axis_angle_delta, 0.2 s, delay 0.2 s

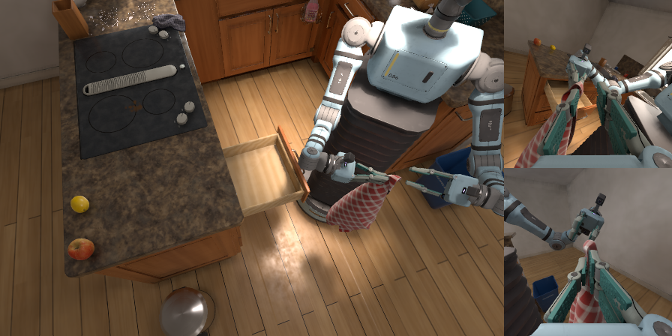R 421 42 1173, -19 98 -5, 98 19 -5, 4. L 398 125 1212, 3 -98 -17, -87 -11 48, 30. Camera 923 -159 1970, -39 -20 -90, -45 89 0

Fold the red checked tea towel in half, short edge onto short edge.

right position: 0.0 0.0 0.0; gripper: 0.5
left position: 0.0 -0.3 0.1; rotation: -0.02 0.99 0.14 5.5
